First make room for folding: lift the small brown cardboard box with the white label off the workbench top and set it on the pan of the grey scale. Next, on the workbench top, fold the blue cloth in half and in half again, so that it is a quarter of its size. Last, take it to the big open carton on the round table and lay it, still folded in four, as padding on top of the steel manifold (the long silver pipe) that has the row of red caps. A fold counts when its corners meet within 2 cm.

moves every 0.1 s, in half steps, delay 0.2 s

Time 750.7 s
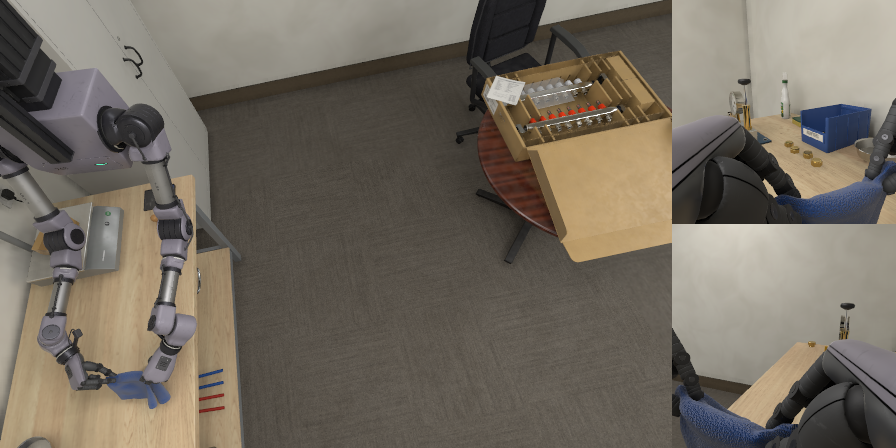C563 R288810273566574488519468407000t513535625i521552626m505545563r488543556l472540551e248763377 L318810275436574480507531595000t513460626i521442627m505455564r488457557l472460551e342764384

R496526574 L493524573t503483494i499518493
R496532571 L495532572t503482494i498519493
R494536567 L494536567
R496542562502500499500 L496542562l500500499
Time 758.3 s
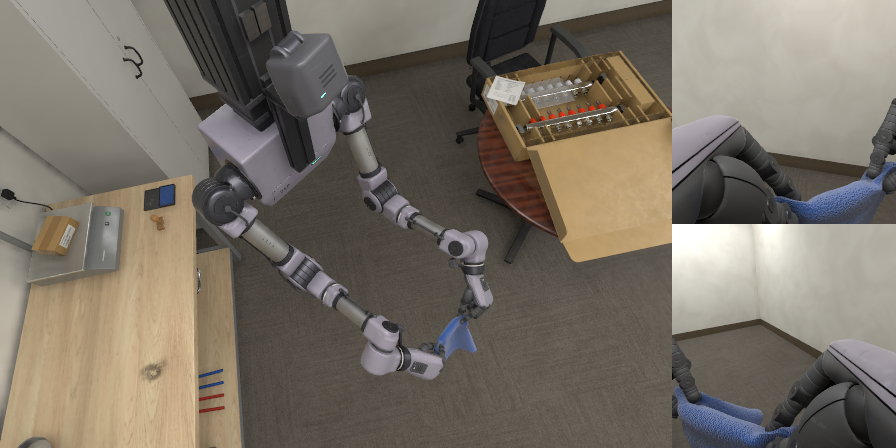C563 R556785292547576545581484443000t513534625i521550626m505545563r488543556l472540551e453761341 L576785315458576449437516576000t510459626i521442628m505456567r488459559l472461554e513762405

B541569554
B541570555
B541569554
B541570555
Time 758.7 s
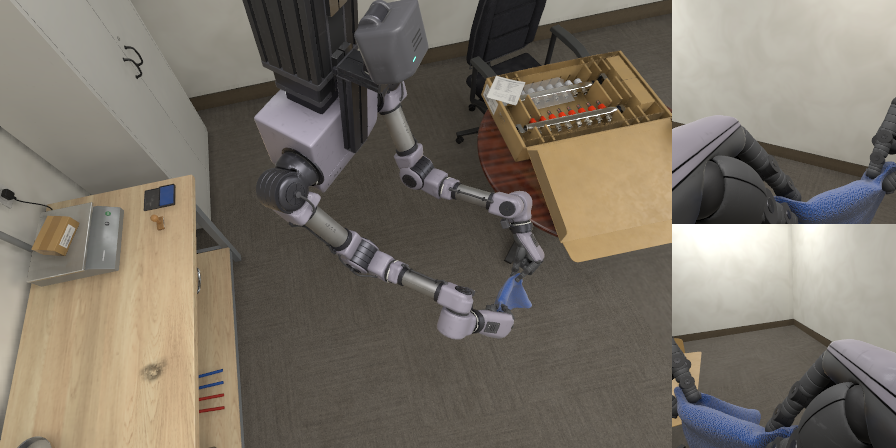C563 R605785321539576552589484456000t513534625i521550626m505545563r488543556l472540551e495761354 L620785347467576444426516565000t510459626i521442628m505456567r488459559l472461554e544762426

B540568554
Lt506488497i499514496 B540568553
Lt506489497 B540566552
B539566551
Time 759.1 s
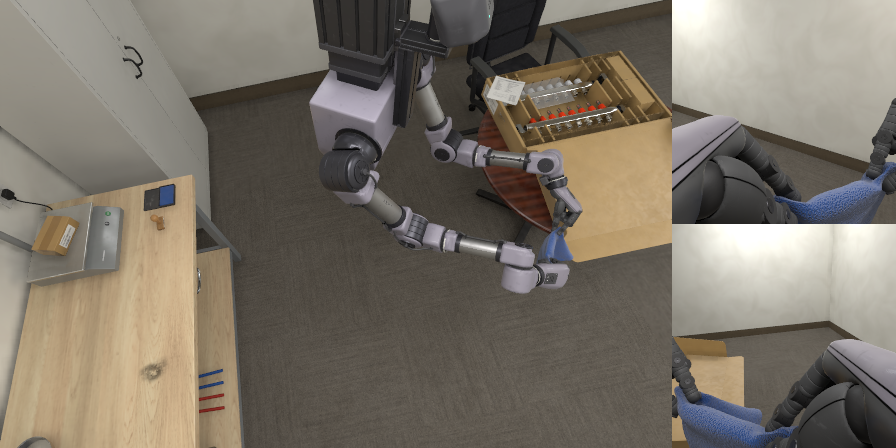C563 R648785357530576557594484470000t513534625i521550626m505545563r488543556l472540551e535761373 L659785385476576439416516553000t510459626i521442628m505456567r488459559l472461554e572762452

Lt506488497 B539565551
B538563550
B537561549
Lt506487497 B535559546
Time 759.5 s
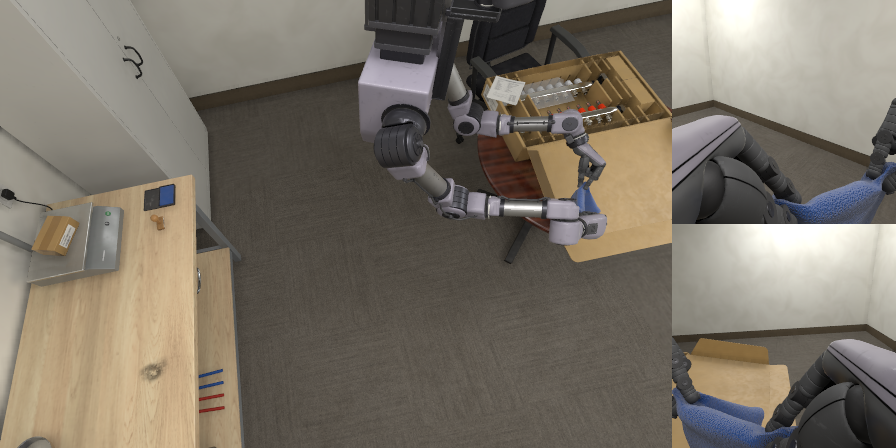C563 R683785397522576561598485485000t513534625i521550625m505545563r488543556l472540551e569761396 L690785427485575436410516540000t509460626i521444627m505456567r488459559l472461554e595762480

Lt507486496i499514495 B534557545
Lt506488497i499512496 B533555544
B533554543
B532552540
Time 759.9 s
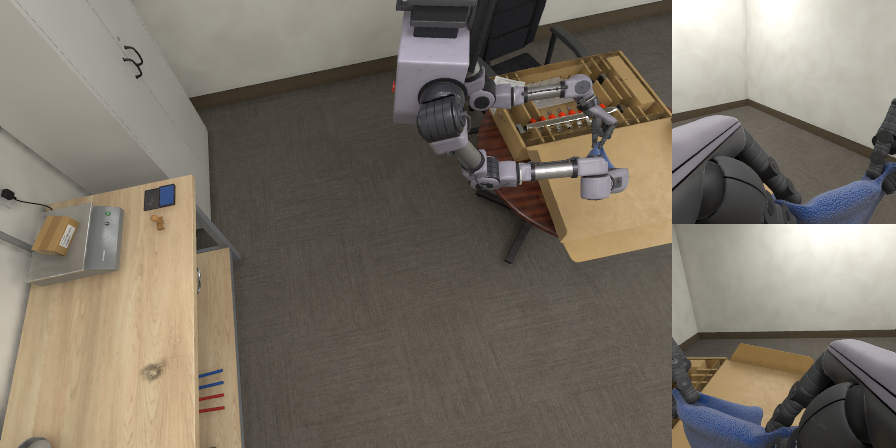C563 R710785438513576564599484498000t513534625i521550625m505545563r488543556l472540551e598761422 L713785468494575435405516527000t509460626i521445627m505456567r488459559l472461554e611762508

B531550539
B529547537
Lt507487497i499512496 B527544535
Li499511496 B525542533
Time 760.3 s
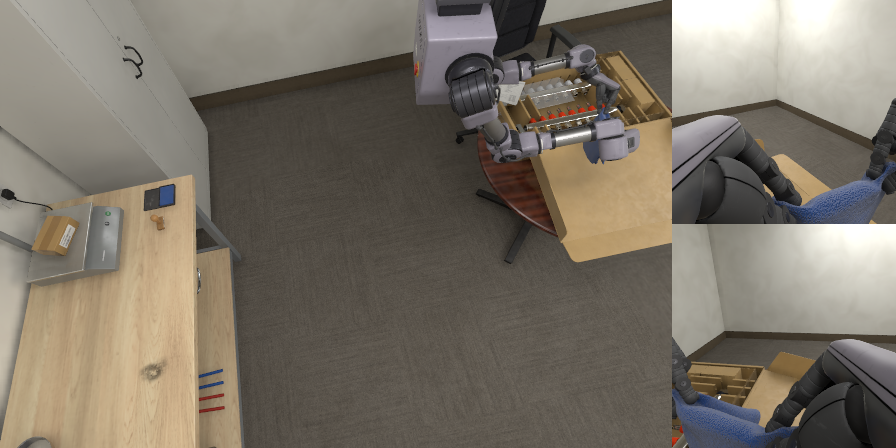C563 R729785476506576565598484509000t513534625i521550625m505545563r488543556l472540551e619761447 L729785506501576435403516516000t508460626i521445627m505456567r488459559l472461554e623762535

B524539531
B523536529
B521533526
B519531525
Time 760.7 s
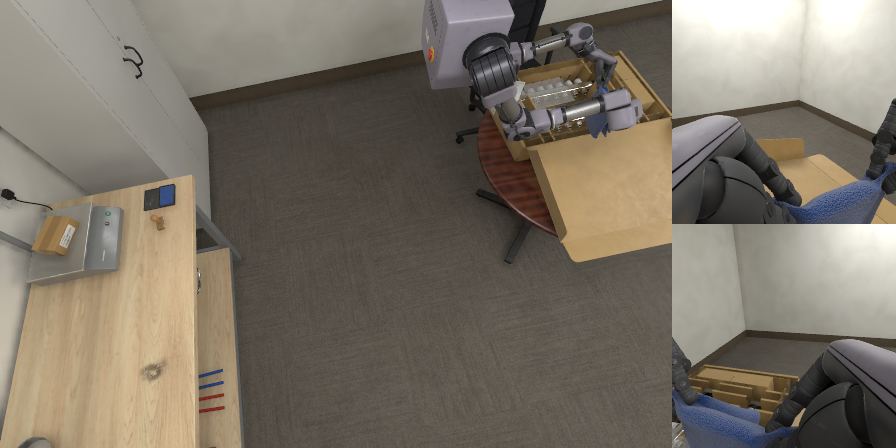C563 R740785507500576565597484518000t513534625i521550625m505545563r488543556l472540551e635761470 L737785537507576435401516507000t508460626i521445627m505456567r488459559l472461554e630762557

B518528523
B516525520
B514522517
B512519515
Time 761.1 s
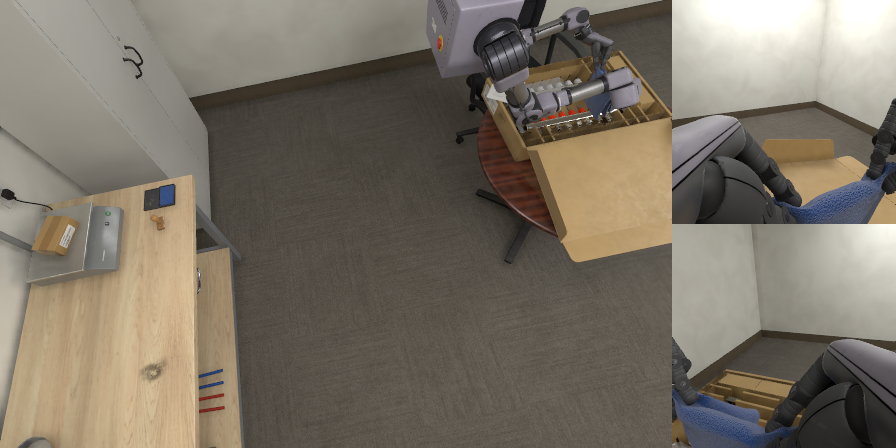C563 R747785531495576565596485525000t513534625i521550625m505545563r488543556l472540551e645761487 L742785561512576436401516500000t508460626i521446627m505456567r488459559l472461554e633762574

B510515513
B508512510
B506509507
B504506505
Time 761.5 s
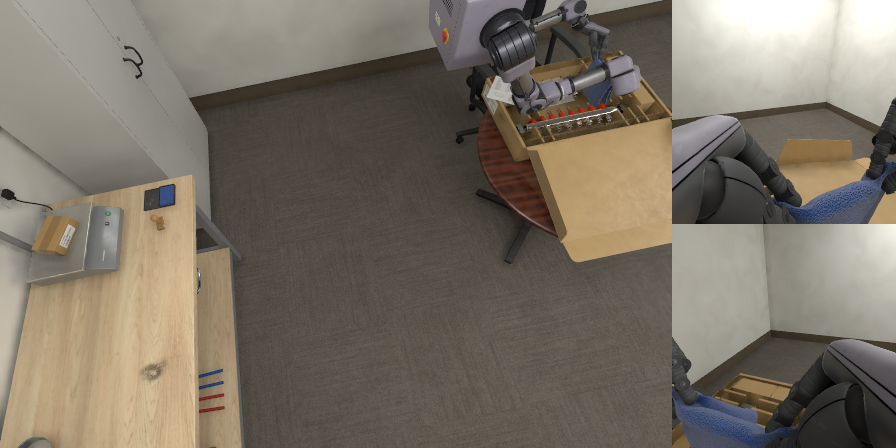C563 R750785545493576565595484529000t513534625i521550625m505545563r488543556l472540551e650761498 L744785575514576436401516496000t508460625i521446627m505456567r488459559l472461554e635762584

hold
hold
hold
hold
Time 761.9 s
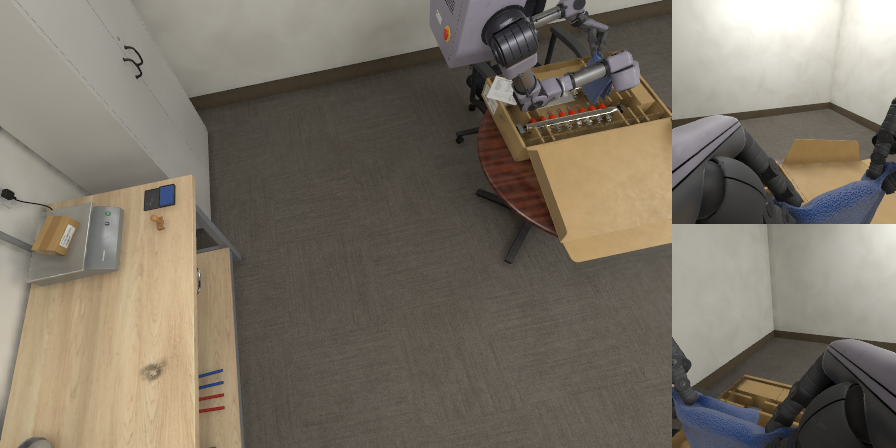C563 R751785550492576565594484530000t513534625i521550625m505545563r488543556l472540551e652761502 L745785579515576436401516495000t508460625i521446627m505456567r488459559l472461554e636762588

hold
hold
hold
hold
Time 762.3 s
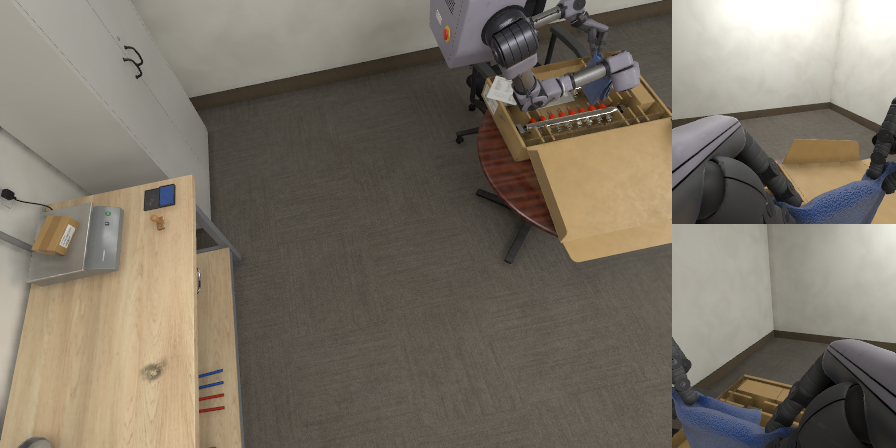C563 R751785549492576565594484530000t513534625i521550625m505545563r488543556l472540551e652761502 L745785579515576436401516495000t508460625i521446627m505456567r488459559l472461554e636762588

hold
hold
hold
hold
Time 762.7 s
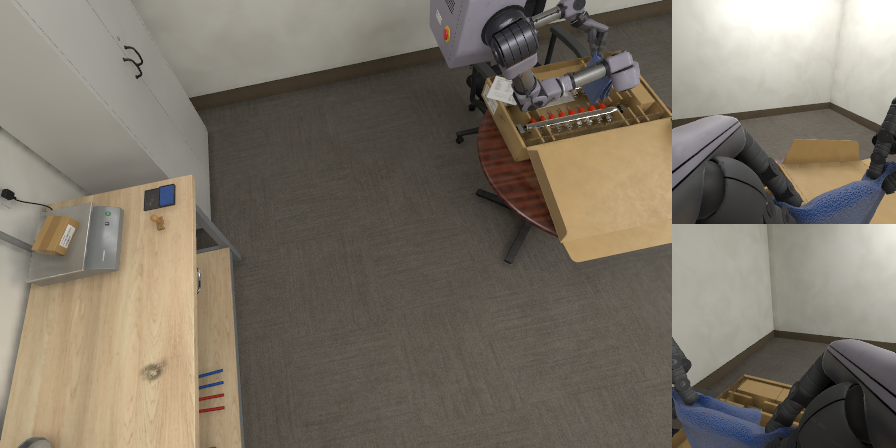C563 R751785549492576565594484530000t513534625i521550625m505545563r488543556l472540551e652761502 L745785579515576436401516495000t508460625i521446627m505456567r488459559l472461554e636762588

hold
hold
hold
hold
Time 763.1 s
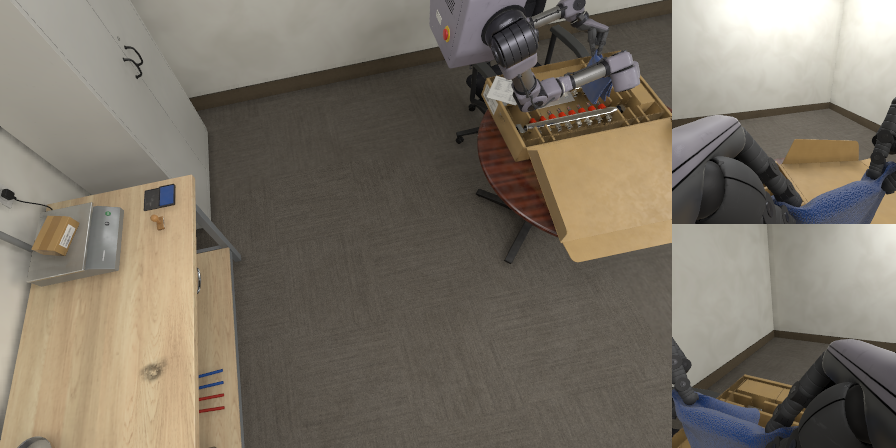C563 R751785549492576565594484530000t513534625i521550625m505545563r488543556l472540551e652761502 L745785579515576436401516495000t508460625i521446627m505456567r488459559l472461554e636762588

hold
hold
hold
hold
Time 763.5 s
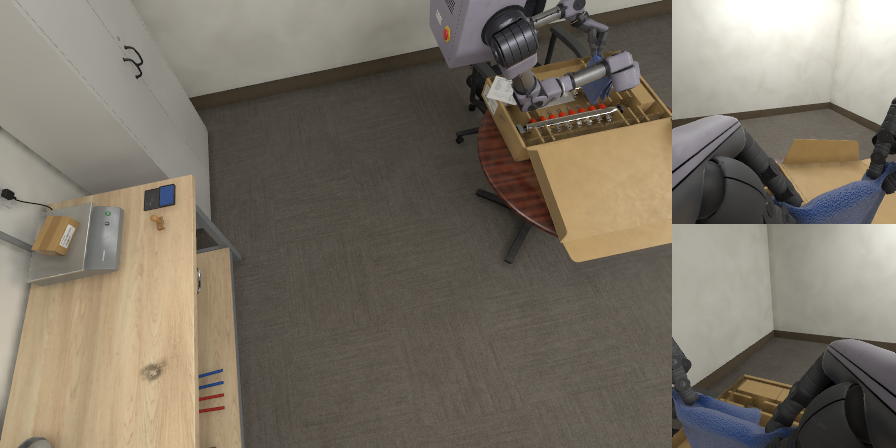C563 R751785549492576565594484530000t513534625i521550625m505545563r488543556l472540551e652761502 L745785579515576436401516495000t508460625i521446627m505456567r488459559l472461554e636762588

hold
hold
hold
hold
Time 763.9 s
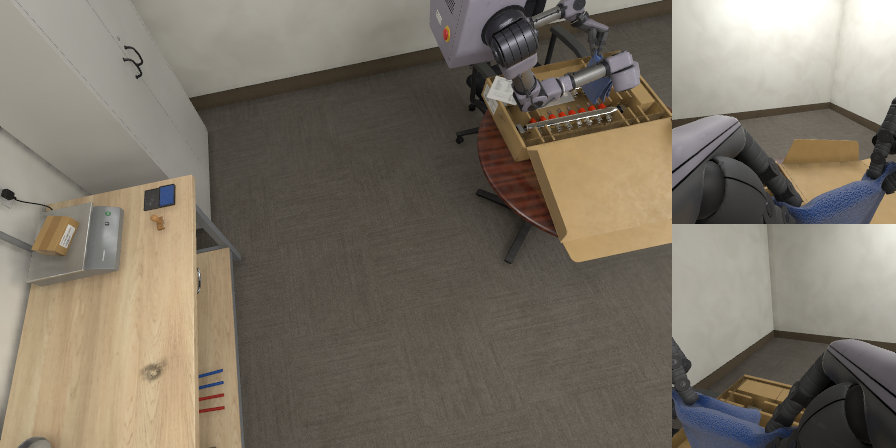C563 R751785549492576565594484530000t513534625i521550625m505545563r488543556l472540551e652761502 L745785579515576436401516495000t508460625i521446627m505456567r488459559l472461554e636762588

hold
hold
hold
hold
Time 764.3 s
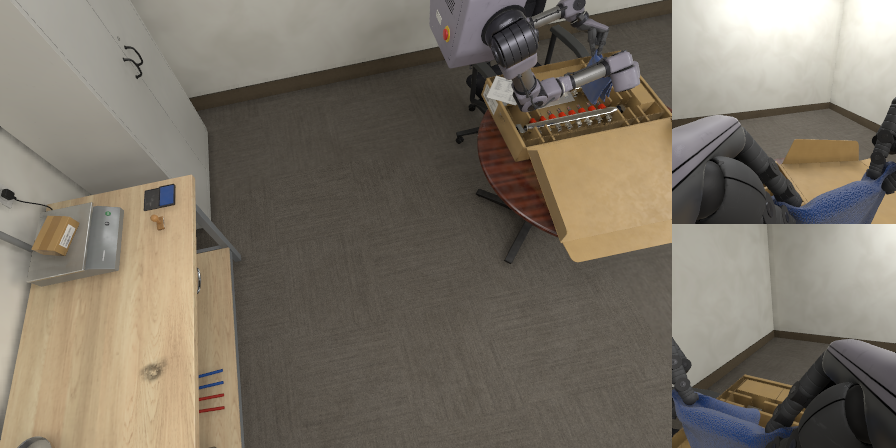C563 R751785549492576565594484530000t513534625i521550625m505545563r488543556l472540551e652761502 L745785579515576436401516495000t508460625i521446627m505456567r488459559l472461554e636762588

hold
B500497495
B500493488
B499489480
B499485474
B499480467
B499476460
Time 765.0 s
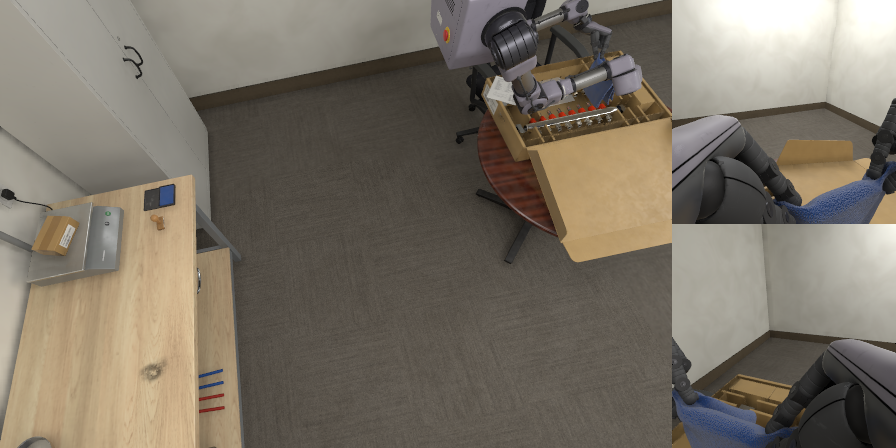C563 R752785543494576565595484527000t513534625i521550625m505545563r488543556l472540551e651761498 L746785572513576436401516498000t508460625i521446627m505456567r488459559l472461554e637762584

B499472453
B498469447
B497466442
B497464437
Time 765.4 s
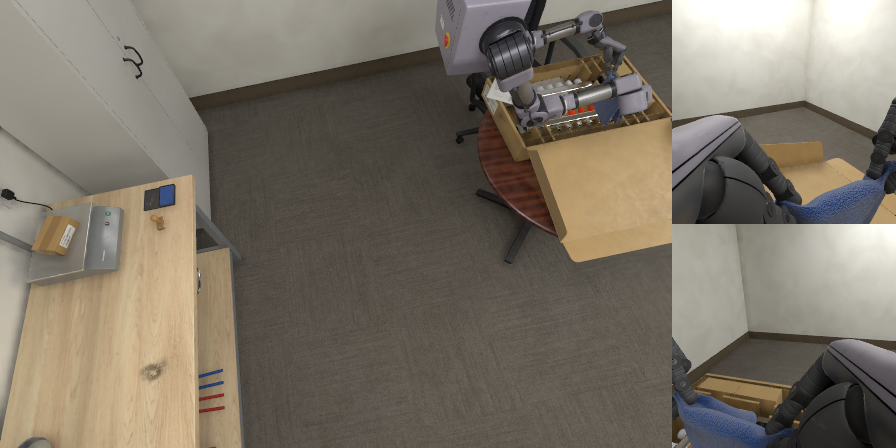C563 R753785515501576565597484516000t513534625i521550625m505545563r488543556l472540551e648761482 L750785545506576435402516509000t508460626i521446627m505456567r488459559l472461554e644762569

B497460430
B497457426
B496455424
B495452418
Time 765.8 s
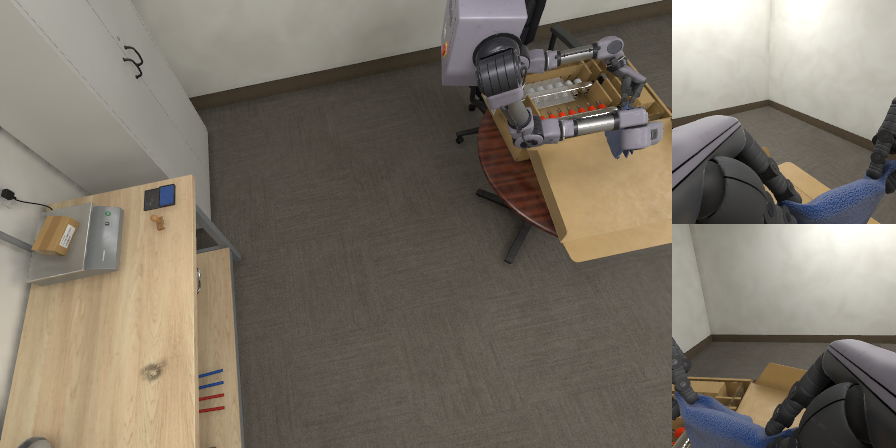C563 R748785472513576564599484499000t512535625i521550625m505545563r488543556l472540551e639761458 L751785502494576435405516526000t509461626i521446627m505456567r488459559l472461554e650762544

B495451415
B495449412
B495450413
B495449412
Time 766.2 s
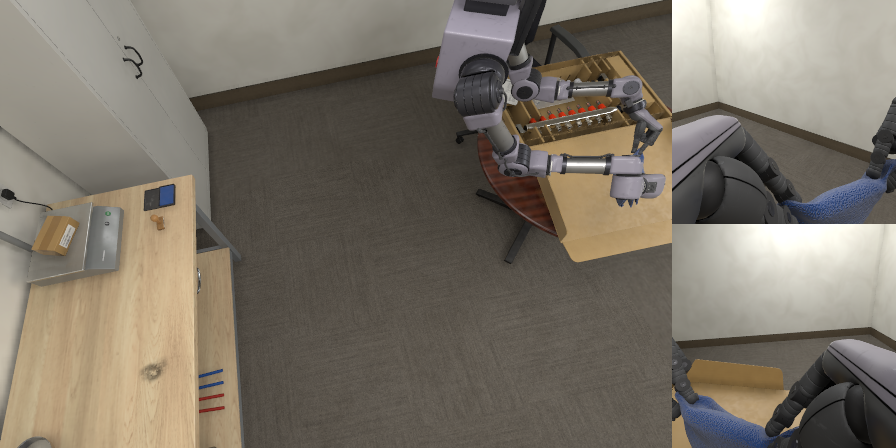C563 R730785418527576559596484476000t512535625i521550626m505545563r488543556l472540551e621761429 L740785447480576438413516547000t510462626i521446627m505456567r488459559l472461554e652762511

B495448411
B495448411
B495449412
B495448411
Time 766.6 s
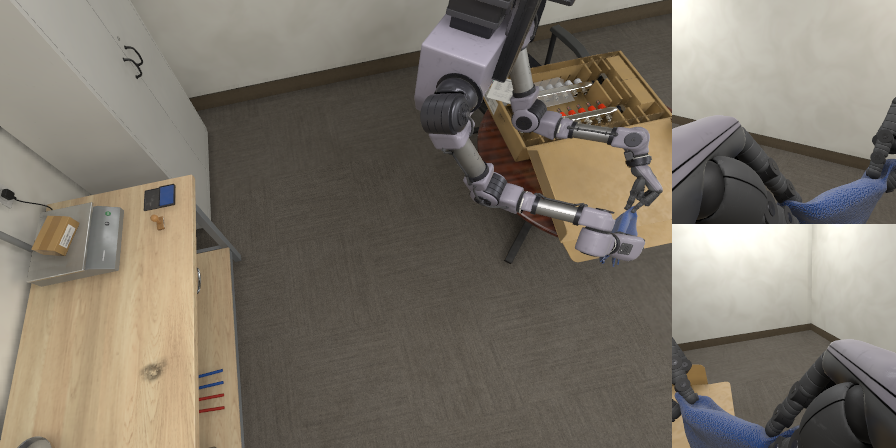C563 R698785365541576551587484453000t511536625i521550626m505545563r488543556l472540551e595761403 L714785390465576445428516568000t510462626i521446627m505456567r488459559l472461554e645762475

B495449412
B495452417
Lt505483496i499511497 B495454421
Lt504484496 B496455423
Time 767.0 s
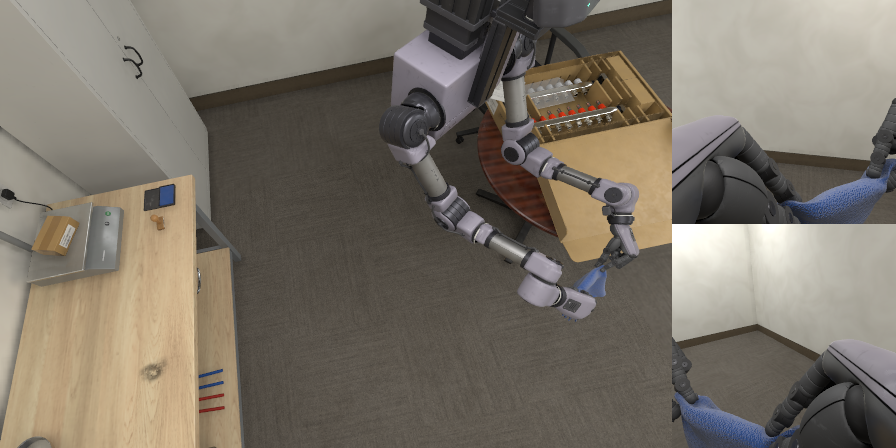C563 R652785322552576539572484433000t511536625i521550626m505545563r488543556l472540551e562761385 L675785342452575455447516583000t511463626i521446626m505456567r488459559l472461554e629762442

B497457426
B497460430
Lt504485496 B497463437
B497465441
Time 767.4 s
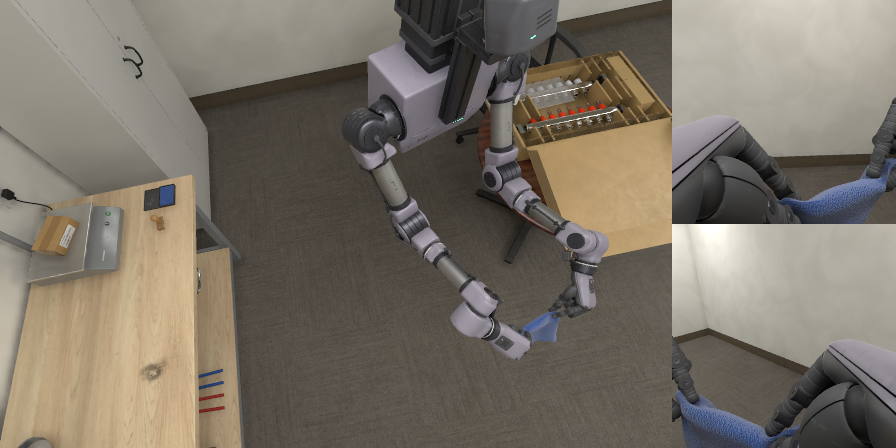C563 R605785295560576526556484419000t510537625i521550626m505545563r488543556l472540551e531761376 L631785310443576467467516593000t511462626i521445627m505456567r488459559l472461554e609762417

B498470448
B499473453
B499477461
B499480467
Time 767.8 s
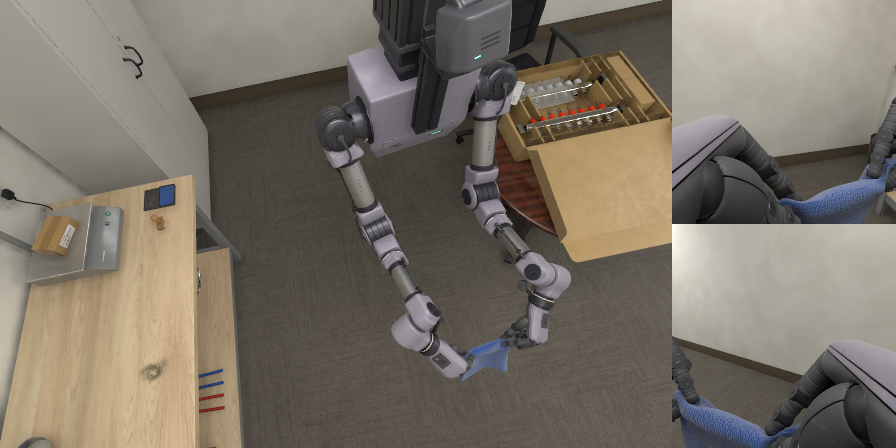C563 R565785282563576516541484410000t510537625i521550626m505545563r488543556l472540551e506761375 L594785292439576477483516597000t512463626i521445627m505456567r488459559l472461554e590762401

B499485474
B500489481
B500494488
hold
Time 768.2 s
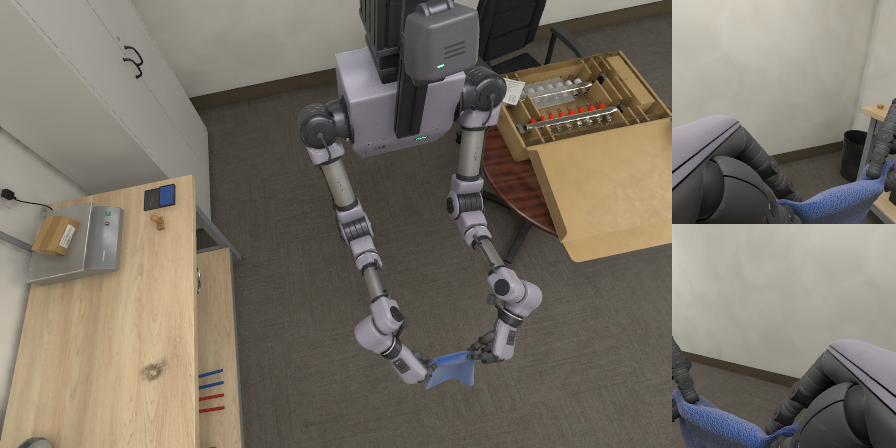C563 R541785277564576509532484407000t510537625i521550626m505545563r488543556l472540551e492761375 L571785285437576483493516599000t512463626i521445627m505456567r488459559l472461554e577762394

B502500495
B506500490
Lt504484496 B511499482
Lt504482495i499513495m500500499 B515499475
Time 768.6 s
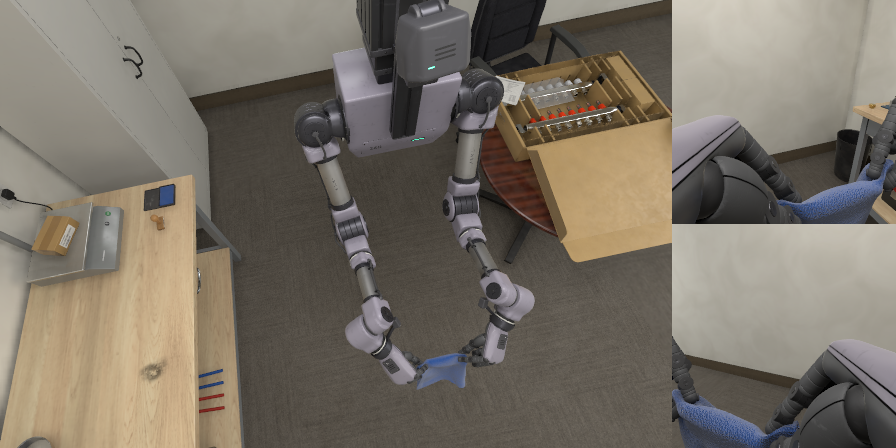C563 R536785277565576508530484406000t510537625i521550626m505545563r488543556l472540551e489761376 L566785283436576485495516599000t512463626i521445627m505456567r488459559l472461554e575762392

Lt503484496i499512496r500499499l500500499 B519499468
Li499511496 B523499461
Ll500501500 B527498454
Lm500500501r500500501 B531497447
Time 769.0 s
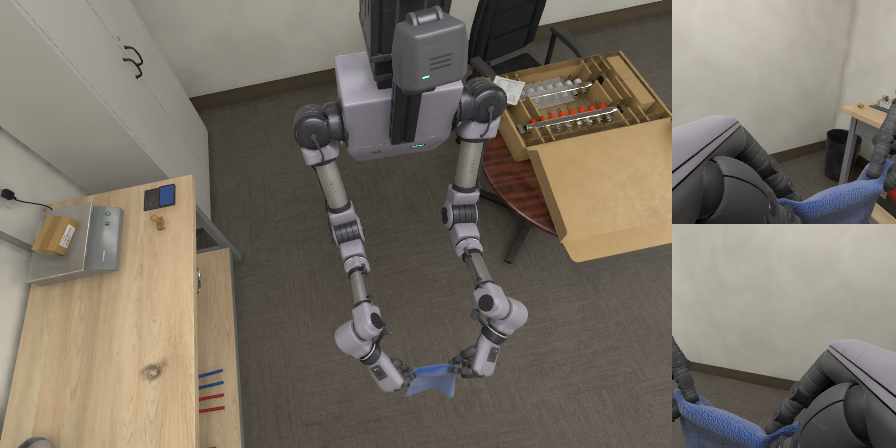C563 R526785270565576504524484404000t510537624i521550626m505545563r488543556l472540551e486761372 L556785275435576489502516599000t512463626i521445627m505456566r488459559l472461553e572762383

B534497442
B537497436
B539497432
B543496426
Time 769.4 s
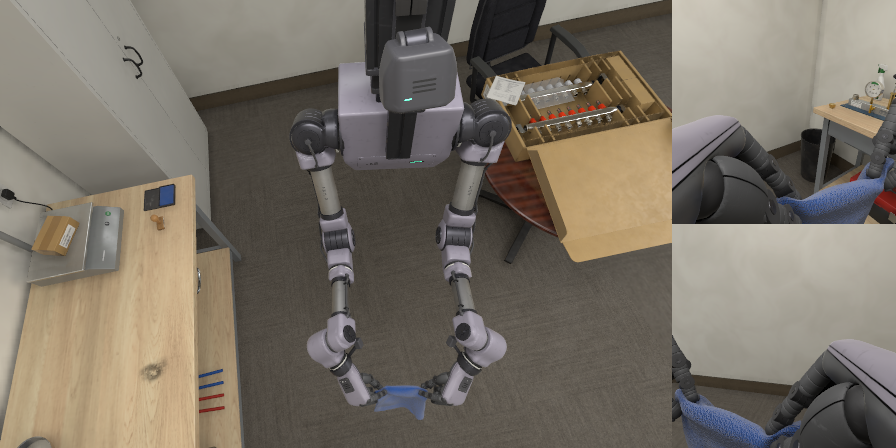C563 R503785259565576494509484402000t510538624i521550626m505545563r488543556l472540551e477761366 L533785259434576499516516597000t512462626i521444627m505456566r488458559l473461553e565762364

B546496422
B548496419
B548496418
B549495415
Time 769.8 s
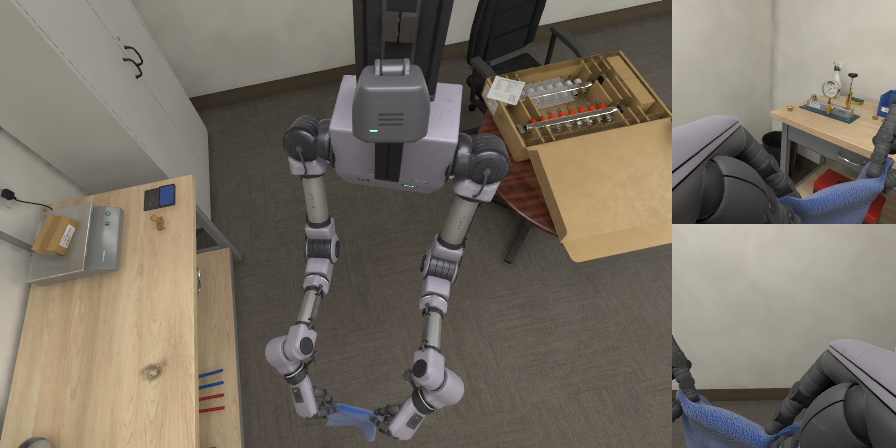C563 R468785249562576481489484402000t509538624i521550626m505545563r488543556l472540551e465761359 L497785243436576512536516592000t512462627i521445627m505456567r488458559l473462553e550762339

B551494412
B552494412
Rt507513496 Lt503483496i499513496 B553494409
Lt503484496i499512496 B552495410
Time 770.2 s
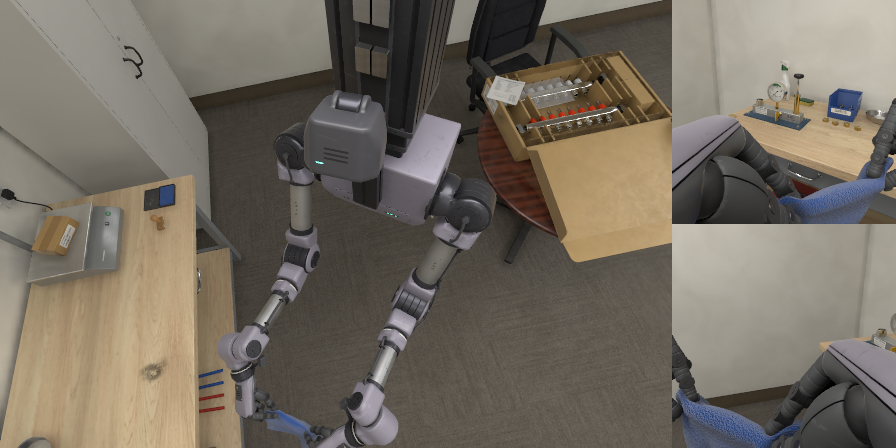C563 R425785247556576466466484407000t509538624i521550626m505545563r488543556l472540551e448761355 L452785234440576527557516581000t513463627i521445627m505456567r488458559l473462553e526762315

B552495411
Lt503482496i499512496 B552495412
Lt503483496i499510497 B550495414
B548495416
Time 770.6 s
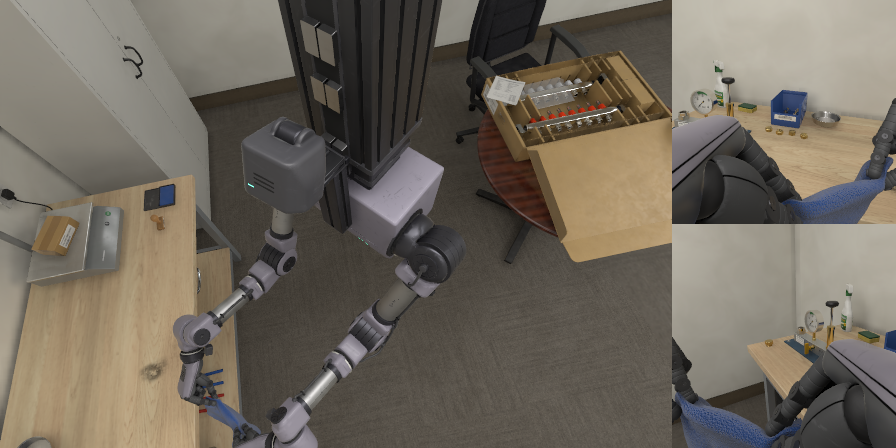C563 R380785257546576453443484419000t509539624i521550626m505545563r488543556l472540551e430761354 L403785237449576542575515564000t513464627i521447626m505456567r488458559l473462553e495762296

Lt503481495i499511496 B547495420
Lt503480495i499513496m500500499r500500499l500499500 B545496424
Lt502482496i499510497 B543496427
B540497430
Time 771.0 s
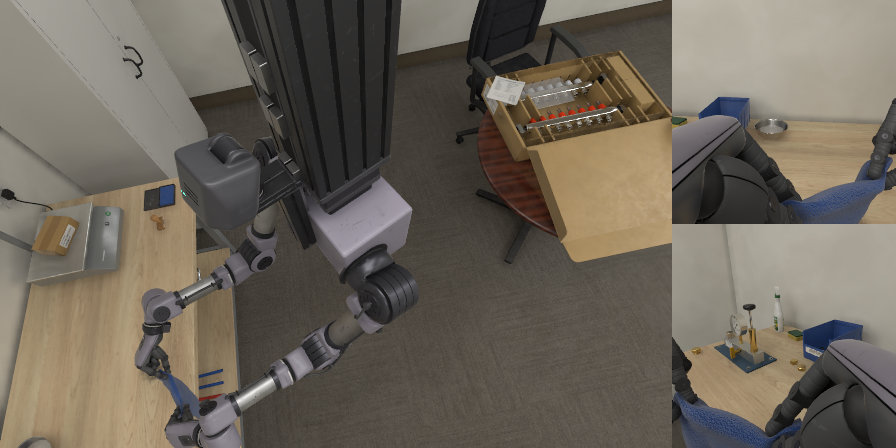C563 R342785275533576444426484435000t509539624i521550625m505545563r488543556l472540551e413761358 L359785251461576552588515544000t513465627i521447626m505456567r488458559l473462553e463762286

B537497437
Lt502482496i499512496 B534498441
Lt502483496i499511496m500500501r500500501 B531498447
B527498454
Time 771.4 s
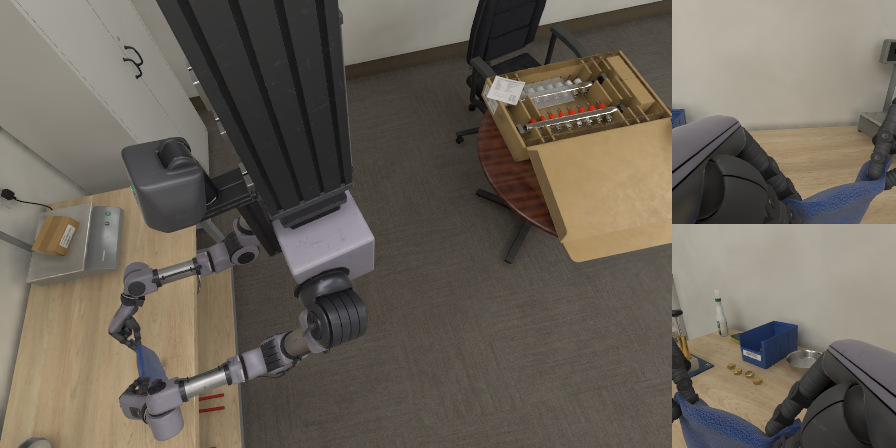C563 R314785297521576439414484451000t509539624i521550625m505545563r488543556l472540551e401761364 L327785270472576559595516526000t513464627i521446627m505456566r488458558l472461553e435762284

B523498462
B518499468
B514500475
B510500482
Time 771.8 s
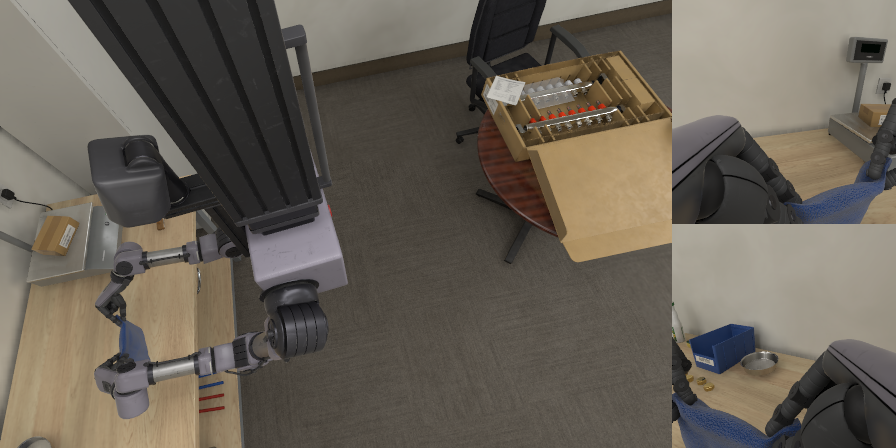C563 R298785315513576436408484463000t508539624i521550625m505545563r488543556l472540551e393761370 L306785286480576562598516513000t513465627i521447626m505456567r488458559l472461553e416762286

B507500490
hold
hold
hold
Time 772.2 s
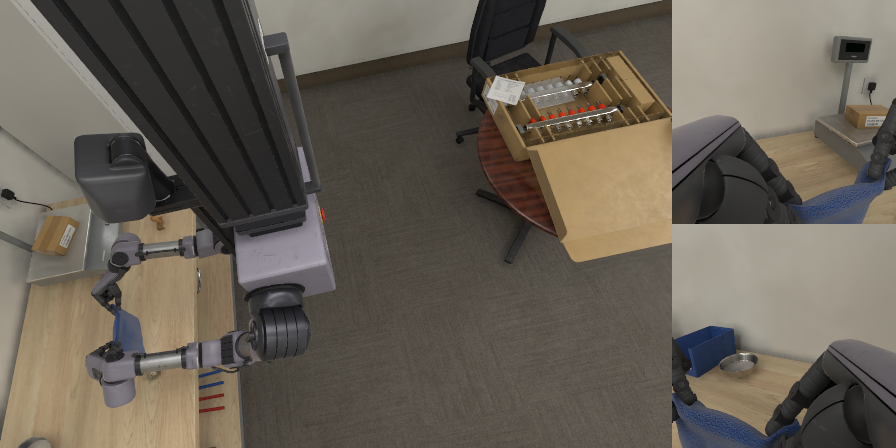C563 R292785323509576436407484468000t508539624i521550625m505545563r488543556l472540551e390761372 L299785294483576563599516507000t513465627i521447626m505456567r488458559l472461553e408762287

hold
hold
R500502500 L500502500
R500512500e500512500 L500512500e500512500
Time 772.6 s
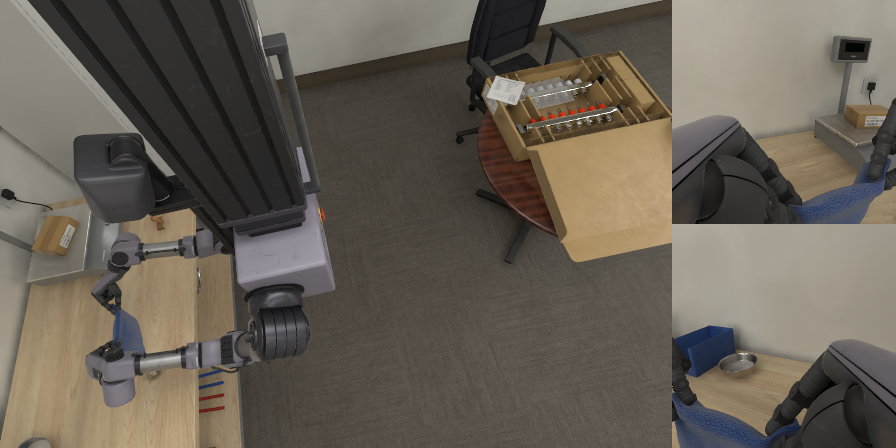C563 R292785323509576436407484468000t508539624i521550625m505545563r488543556l472540551e390761372 L299785294483575563599516507000t513465627i521447626m505456567r488458559l472461553e408762287

R500530500e500530500 L500530500e500530500
R500546500e500544500 L500546500e500544500
R500554500e501548502 L500554500e502548499
R500550500e501546502 L500550500e502546499
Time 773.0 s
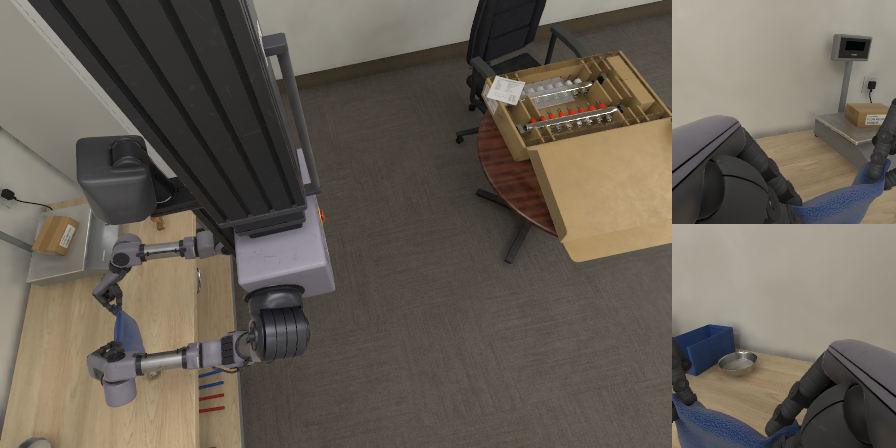C563 R292788323509576436407484468000t508539624i521550625m505545563r488543556l472540551e390764372 L299788294483576563599516507000t513465627i521447626m505456567r488458559l472461553e408765287

R500546500e500546500 L500546500e500546500
R500532500e499542498 L500532500e498542501
hold
hold
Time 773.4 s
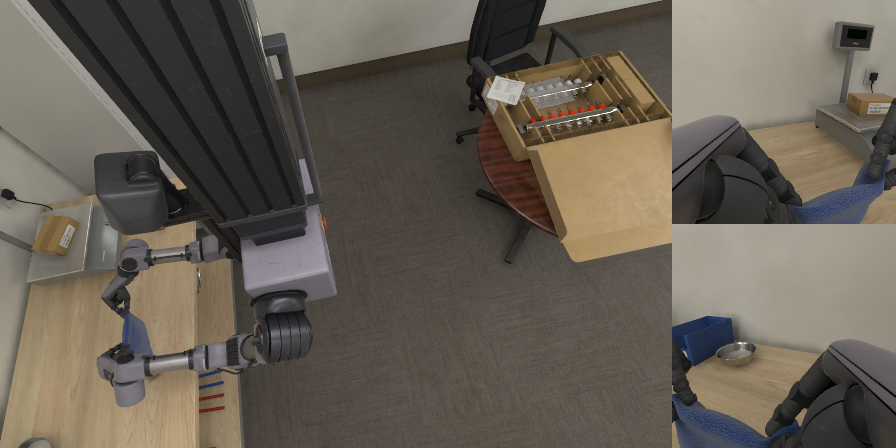C563 R292799323509576436407484468000t508539624i521550625m505545563r488543556l472540551e390773373 L299799294483575563599516507000t513465627i521447626m505456567r488458559l472461553e408774287

hold
hold
R501502502
hold
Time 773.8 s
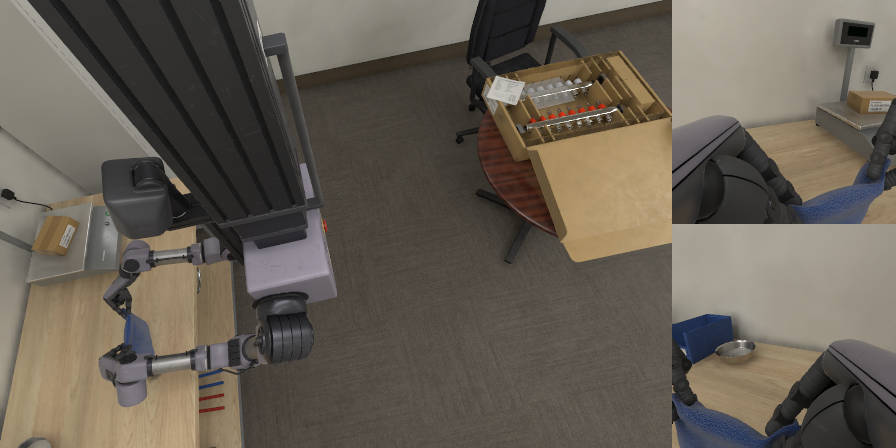C563 R292800323509576436407484468000t508539624i521550625m505545563r488543556l472540551e390776372 L299800294483575563598516507000t513465627i521447626m505456567r488458559l472461553e408777287

hold
R477502499498500505500 L478502501498500505500
R446502498497500511500 L445502501497502511500
R424502499497502515500 L420500504496502514500i499510497
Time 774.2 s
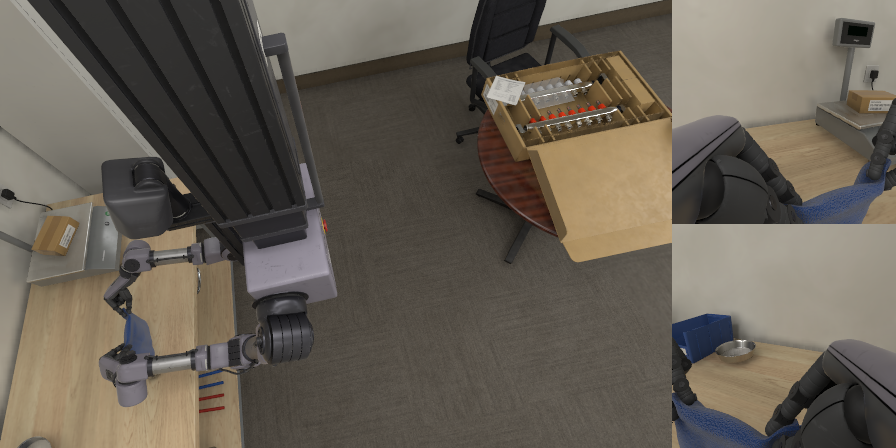C563 R292800323509576436407484468000t508539624i521550625m505545563r488543556l472540551e390776372 L299800294483575563599516507000t513465627i521447626m505456567r488458559l472461553e408777287

R418504501496502518500 L414502502497502515500t502480495i499511496
R452524504497502515500 L443520505497500515500t503479494i499513495m500500499r500500499
R494544510496502514500 L479542507494500515500t503479494i499515494m500500498r500500498l500500499
R538558511499502510500 L520554512495500512500t503478494i499517494m500500497l500499498
